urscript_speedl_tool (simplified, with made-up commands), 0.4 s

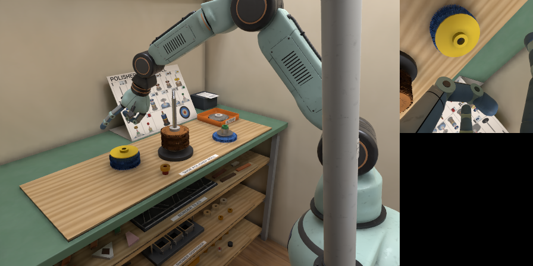R -246 371 916, -39 89 23, -77 -45 45, 115, tips 0 28 100, 73 42 146, -73 42 146. Base. Camera 535, 0 40 92, 100 0 0

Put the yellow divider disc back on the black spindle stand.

speedl(in_tool([0.001, -0.051, 0.101, 0.02, 0.03, -0.07]), a=5)
rq_move(48)
set_thumb([0.000, 0.000, 0.000])
set_index([0.000, 0.000, 0.000])
set_middle([0.000, 0.000, 0.000])
set_base([0.000, 0.000, 0.000])
